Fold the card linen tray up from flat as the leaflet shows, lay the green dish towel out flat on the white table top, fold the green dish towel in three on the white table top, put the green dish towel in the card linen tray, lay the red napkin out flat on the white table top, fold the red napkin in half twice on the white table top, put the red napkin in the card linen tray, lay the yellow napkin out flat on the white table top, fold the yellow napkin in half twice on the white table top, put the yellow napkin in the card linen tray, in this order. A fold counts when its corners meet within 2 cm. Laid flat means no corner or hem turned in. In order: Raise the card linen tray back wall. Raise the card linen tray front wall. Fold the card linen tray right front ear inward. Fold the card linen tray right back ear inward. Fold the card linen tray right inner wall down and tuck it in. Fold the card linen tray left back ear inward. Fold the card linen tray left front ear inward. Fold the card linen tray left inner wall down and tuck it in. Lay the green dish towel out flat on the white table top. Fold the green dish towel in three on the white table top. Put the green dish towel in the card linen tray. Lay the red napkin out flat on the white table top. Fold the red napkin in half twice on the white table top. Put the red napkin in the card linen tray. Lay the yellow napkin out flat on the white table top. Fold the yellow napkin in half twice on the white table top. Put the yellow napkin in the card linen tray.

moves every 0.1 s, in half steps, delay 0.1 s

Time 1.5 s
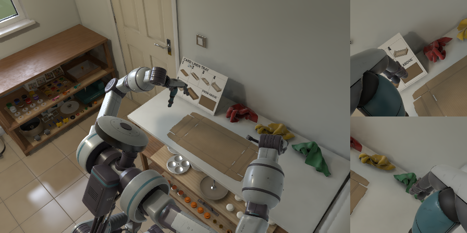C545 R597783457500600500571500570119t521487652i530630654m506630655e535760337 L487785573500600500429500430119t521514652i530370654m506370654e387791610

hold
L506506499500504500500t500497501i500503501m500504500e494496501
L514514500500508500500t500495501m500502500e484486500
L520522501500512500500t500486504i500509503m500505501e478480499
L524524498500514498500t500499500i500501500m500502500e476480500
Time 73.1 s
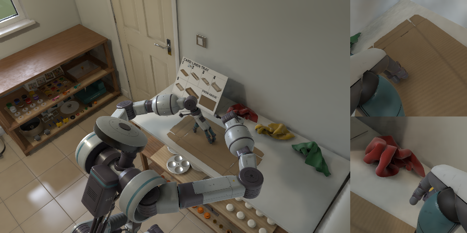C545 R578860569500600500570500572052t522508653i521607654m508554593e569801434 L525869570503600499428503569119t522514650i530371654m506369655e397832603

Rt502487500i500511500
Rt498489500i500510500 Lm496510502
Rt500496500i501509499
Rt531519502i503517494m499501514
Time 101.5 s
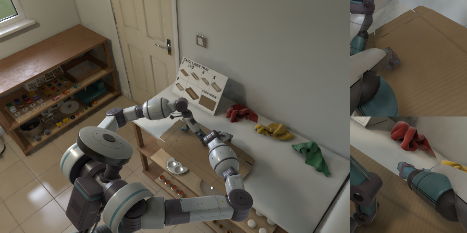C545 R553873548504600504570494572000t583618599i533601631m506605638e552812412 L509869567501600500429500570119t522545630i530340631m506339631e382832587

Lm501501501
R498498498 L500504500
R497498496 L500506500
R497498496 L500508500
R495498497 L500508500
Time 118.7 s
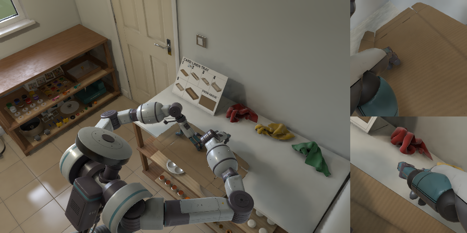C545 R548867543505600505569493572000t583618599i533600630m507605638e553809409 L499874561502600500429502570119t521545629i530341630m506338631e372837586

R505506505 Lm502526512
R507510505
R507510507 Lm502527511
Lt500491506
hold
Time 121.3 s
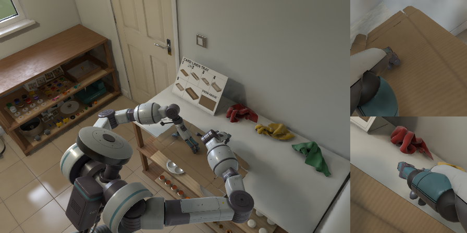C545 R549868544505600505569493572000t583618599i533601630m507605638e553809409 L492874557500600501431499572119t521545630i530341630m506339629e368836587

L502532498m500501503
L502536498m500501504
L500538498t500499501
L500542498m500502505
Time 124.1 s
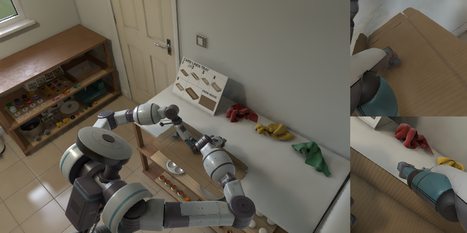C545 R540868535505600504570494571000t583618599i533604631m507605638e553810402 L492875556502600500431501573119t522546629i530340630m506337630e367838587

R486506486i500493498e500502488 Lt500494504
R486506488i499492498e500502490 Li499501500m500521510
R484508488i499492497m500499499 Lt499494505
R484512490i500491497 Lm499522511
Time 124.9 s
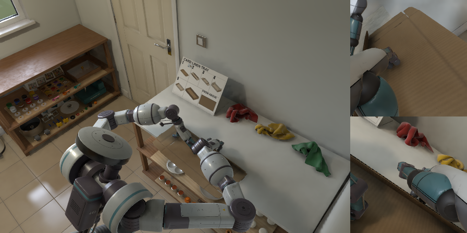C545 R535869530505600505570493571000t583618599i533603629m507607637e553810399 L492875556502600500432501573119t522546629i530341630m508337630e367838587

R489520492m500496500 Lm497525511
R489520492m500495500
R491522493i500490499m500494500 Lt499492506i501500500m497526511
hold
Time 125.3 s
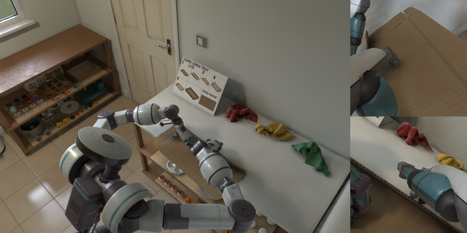C545 R534870529506600506570492571000t583618599i533601628m507608637e553811398 L492875556502600500433501574119t521545629i529341630m507337630e367838587

Ri500489499m500493500 Lm496526511
Ri500489500 Lm496527511
Rm500492500
Lt499491506m496528511
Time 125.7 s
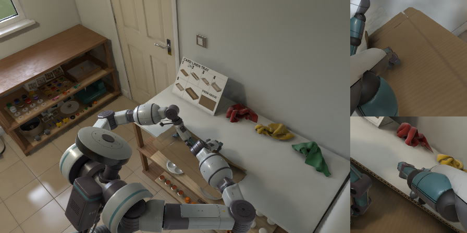C545 R534870529506600506570491571000t583618599i533601629m507608638e553811398 L492875556502600500433501574119t521545629i530341630m507338630e367838587

Rm500492499
Rm500491499 Lt499491507
R491520497 Lm497528512
R494514499m500491498
R498506500m500491498 Lm497529512
R503502504i499491499m500491498 Lt499490507m496529512
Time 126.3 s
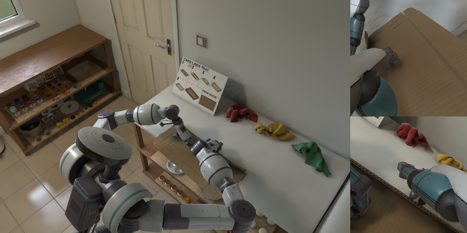C545 R534869529506600506570492571000t583618599i534599630m507605638e553811398 L492875555502600500433501574119t521545629i530341630m506338630e367838587

R507500509
R514498514i499495499e502488510
R521498519i500497499m500499500e502486510 L499546508m497529512
R524500523i500499500m500503501
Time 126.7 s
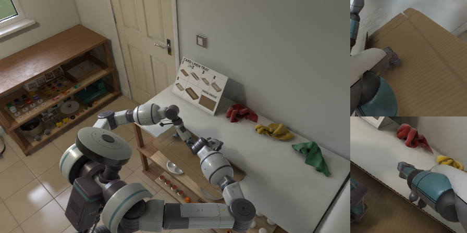C545 R536867530505600505570493571000t583618599i533595629m507598636e553810399 L492875555503600500433502574119t521545629i530341630m505339631e367838587

R524504525i500501500m500506501 Lt500490508m497529512
R526508526i500502501m500506501
R526510526i500502501 Lt501489508
R524512523i500503501
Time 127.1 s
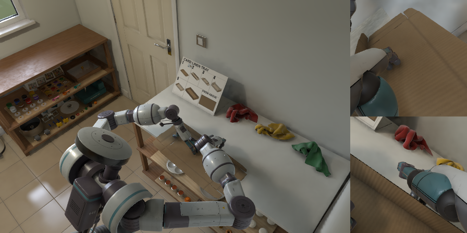C545 R540866535505600505570493571000t583618599i533596629m507604637e553809402 L492874555503600500433502574119t521545629i530341630m505339631e367838586

R519514521
R517516520i500503500
R515516518 Lm498529512
hold
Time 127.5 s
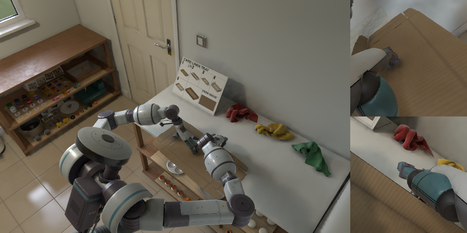C545 R543868538505600505570493572000t583618599i533599630m507605637e553810405 L492874555503600500433502574119t521545629i530341630m505339631e367838586

R505508507
Lt500488509
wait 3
R511488506e502484500 Lt500487509
R515468508
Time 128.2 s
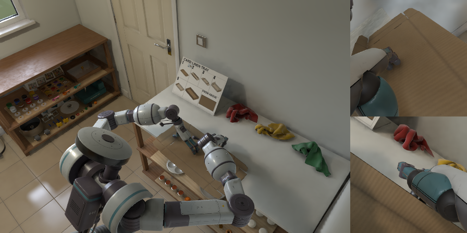C545 R544869539505600505569493572000t583618599i533600630m507605637e553810405 L492874555503600500433502574119t521545629i530341630m506340631e367838586

R517460507
R515468504500498500500
R516476500500490500500
R514480496500482500500
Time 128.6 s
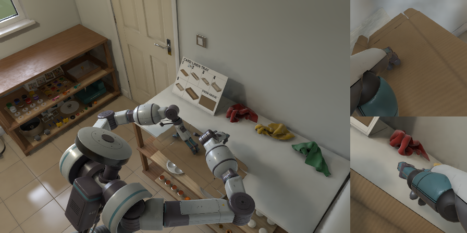C545 R546861539505600505569493572000t583618599i533600630m507605637e554806405 L492874555503600500433502574119t521545629i530341630m506340631e367838586

R515484490498478500500 Lm497529511
R512486488498476502500 Lt500486510
R514486484500476502500e502482459
R513488480500474502500
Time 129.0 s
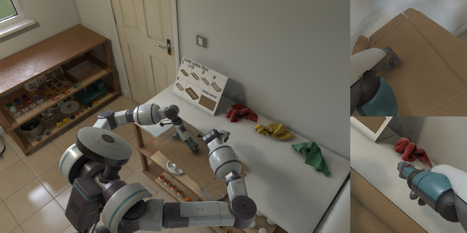C545 R548856536505600505558493581000t583618599i533600630m507605637e554804399 L492874555503600500433502574119t521545629i530341630m506340631e367838586

R513490476500474502500 Lt501486510
R513492476500474502500
R511496476498474502500
R509498478498472502500 Lt501485510m498529511
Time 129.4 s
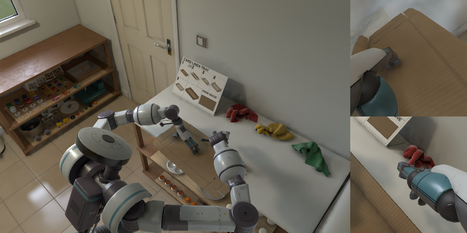C545 R550852531504600507542492591000t583618599i533600630m507605637e554801390 L492874555503600500433502574119t521545629i530341630m506340631e367838587

R507500479500470502500
R505502479500470502500
R503504477498470502500e495494470
R501506478498470502500e496494474 Lm498528511
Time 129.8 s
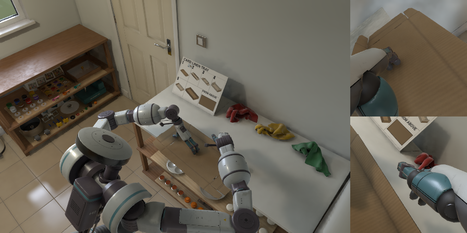C545 R550851525502600507522492597000t583618599i533600630m507605637e553801382 L492874555503600500433502574119t521545630i530341630m506340631e367838587

R501504478498468502500e496498474
R498506476498466502500e496504476
R498504476500466502500e495502479 Lt501486510m498527511
R496506472498464502500
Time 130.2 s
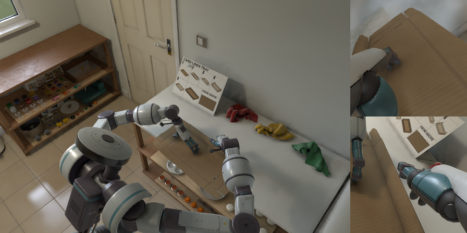C545 R549851520501600507499493600000t583618599i533600630m507605637e552800377 L492874555503600500433502574119t521544630i530341630m506341631e367838587

R494502473498464502500 L499546506
R492504471498464502500 Lm498526511
R492504471498462502500
R490506471498462502500 Lm498525511
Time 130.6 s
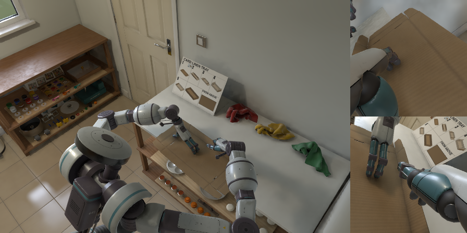C545 R547850513499600508473492596000t583618599i533600630m507605637e551802373 L493874555503600500433502574119t521545630i530341630m506341632e367837586

R486506472496462503500
R484506474496460501500
R484504476496460501500e503502508
R483506478496460503500e504500512 Lm498524510
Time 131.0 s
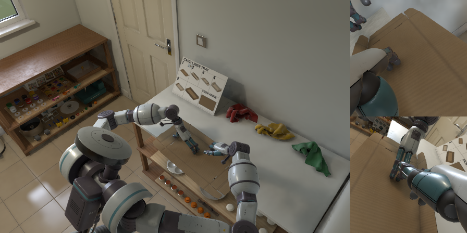C545 R543850506497600507448493585000t583618599i533600630m507605637e551804372 L493874555503600500433502574119t521544630i530341630m506341632e367837586

R481506481496460503500
R481504485498462502500
R489508492498476502500 Lm498523510
hold
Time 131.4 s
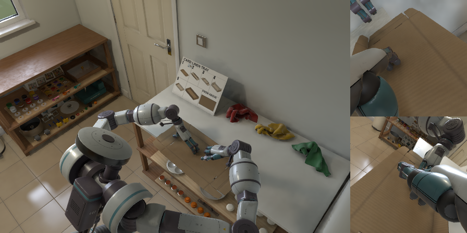C545 R538850501495600506426493567000t583618599i533600630m507605637e551805374 L493874555503600500433502574119t521544630i530341630m506341632e367838587

hold
R505506505496500501500 Lt500486510m498522510
hold
hold
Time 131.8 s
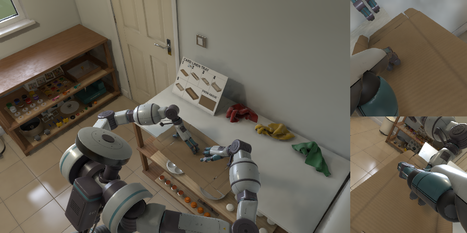C545 R538850500495600505424493564000t583618599i533600630m507605637e551805374 L493874555503600500433502574119t521544630i530341630m506341632e367838587

R491506497500484502500 Lm498521510
R478508491500468502500
R471508492498460502500
R469508495498460502500e505502532
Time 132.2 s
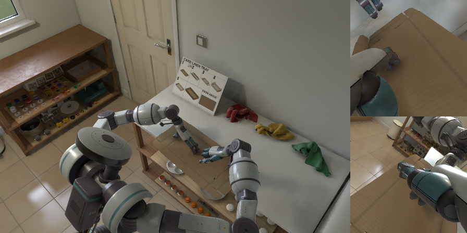C545 R535851499494600505417492556000t583618599i533600630m507605637e552806376 L492874555503600500433502574119t521544630i530341630m506341632e367838587

R469510497498460502500e505500534 Lm498520510
R467512497498462502500e505502534
R467512499498462502500
R468512501498462502500 Lm498520510
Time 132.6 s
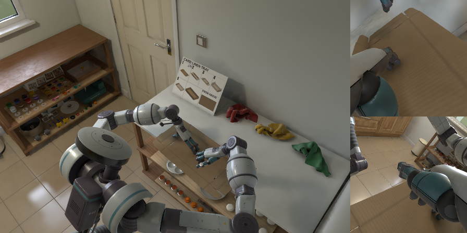C545 R528852497492600503405491531000t583618599i533600630m507605637e553807382 L492874555503600500433502574119t521544630i530341630m506341632e367838587

R468514501498462502500 Lt501487509m497519510
R468514501498464502500
R468514503498466502500 L499546506
R470516503498466502500e502502540 Lm497519509
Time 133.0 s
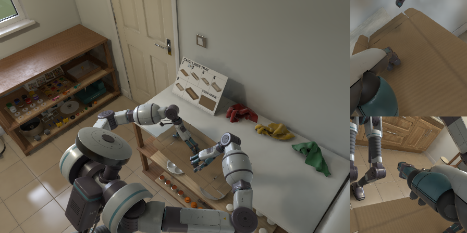C545 R520853496491600501401491504000t583618599i533600630m507605637e553809390 L492874556503600500433502574119t521544630i530341630m506340632e367838587

R470518503498466500500 Lt501488509
R472518502498468500500
R468522505498468500500 Lm497518509
R466526505498470502500
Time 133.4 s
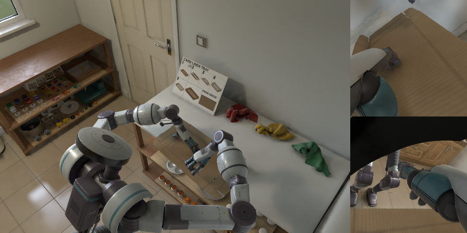C545 R513856495490600498402490480000t583618599i533600630m507605637e553810398 L492874556503600500433502574119t521544630i530341630m506340632e367838587

R463530508498470500500
R463536510498472500500 Lt501489508
R465538511498472500500e494512543
R470540513498474500500e494512543 Lm497517509
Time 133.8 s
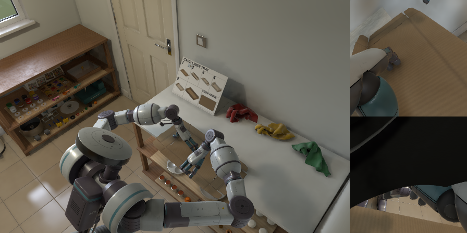C545 R505861496491600496409490460000t583618599i533600630m507605637e553814406 L492874556502600500433502574119t521544630i530341630m506340632e367838587

R476540512500474500500e494514539 Lt500489508
R481542509500476500500e493518533
R491540505500478502500
R499544504498482500500 Lt500490508
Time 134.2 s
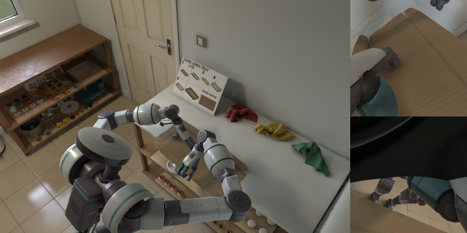C545 R499868497492600494418490444000t583618599i533600630m507605637e551817414 L492874556503600500433502574119t521544630i530341630m506341632e367838587

R503554504498490500500 Lm497516509
R503558506
R505554503e496518499 Lm497516508
R509538505500500500500 Lt501490507
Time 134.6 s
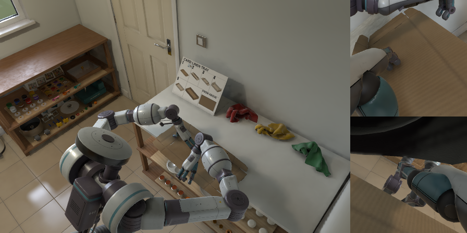C545 R498878497492599493423489437000t583618599i533600630m507605637e550822417 L492874555503600500433502574119t521544630i530341630m506341632e367838587

R519522515 Lm497515508
R528510526
R524504523
R512502512 Lt501491507
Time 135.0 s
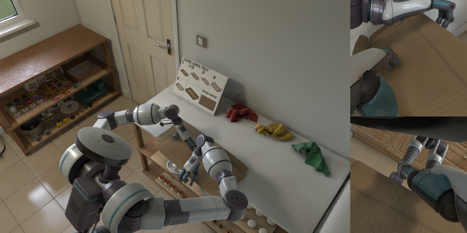C545 R501883499492599493423489437000t583618599i533600630m507605637e549823418 L492874555503600500433502574119t521544630i530341630m506341632e367838587

hold
Lm497514508
hold
hold
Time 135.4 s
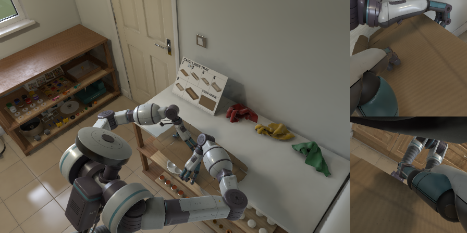C545 R502883500492599493423490437000t583618599i533600630m507605637e549823419 L492874556503600500433502574119t521544630i530341630m506341632e367838587

R507504509
R512504514
R517504518 Lm497513508
R517504518 Lt501492507
R515504516
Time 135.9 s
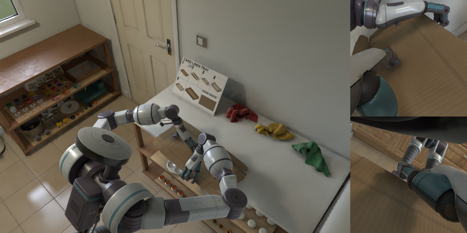C545 R503883502492599493423490437000t583618599i533600630m507605637e549823420 L492874556503600500433502574119t521544630i530341630m506340632e367838587

R512504512
R510504511 Lt501492506m497512507
R509502509
R507498507e503490504
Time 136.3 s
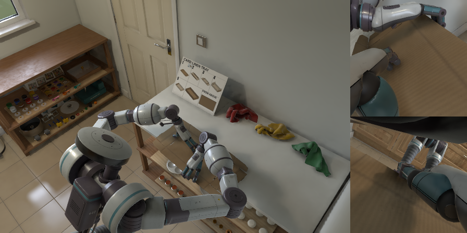C545 R505883504492599493423490437000t583618599i533602630m507605637e549823422 L492874555503600500433502574119t521544630i530341630m506341632e367838587

R505492507i500497499
R505486505
R505480505i500496499 Lm498511507
R505478507i500496499
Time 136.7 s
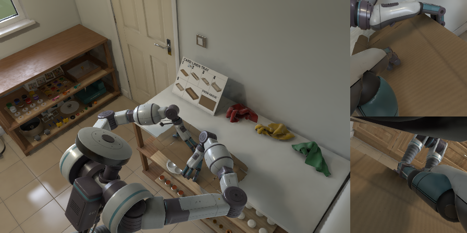C545 R505881504493600494423491437000t583618599i533603630m507605637e549822422 L492874556502600500433502574119t521544630i530341630m506341631e367838587

R505478507i500496499
R505478507
R507476509
R510474511e503474510 Lm497510508
